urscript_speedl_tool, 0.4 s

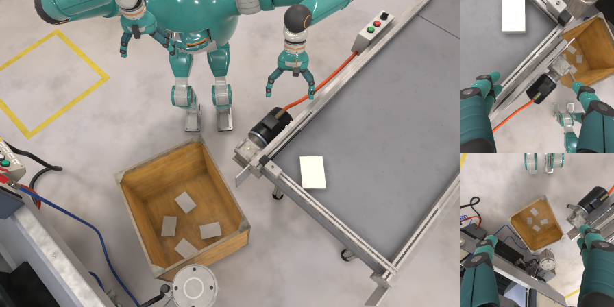R -254 749 657, 0 100 0, 100 0 1, 126, tips 0 -75 146, 12 74 147, -12 74 147. L 162 885 603, 1 93 -37, -100 3 5, 114, tips 0 65 146, 12 -66 147, -12 -66 147. Camera 1861, -3 91 41, 100 3 0

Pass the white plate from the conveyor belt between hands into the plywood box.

speedl(in_tool([0.000, 0.000, 0.000, 0.00, 0.00, 0.00]), a=5) # right
rq_move(0) # right
set_thumb([0.000, 0.000, 0.000]) # right
set_index([0.000, 0.000, 0.000]) # right
set_middle([0.000, 0.000, 0.000]) # right
speedl(in_tool([0.139, -0.074, 0.164, 0.03, 0.47, 0.08]), a=5) # left
rq_move(48) # left
set_thumb([0.000, -0.007, 0.001]) # left
set_index([0.000, 0.018, -0.001]) # left
set_middle([0.000, 0.018, -0.001]) # left
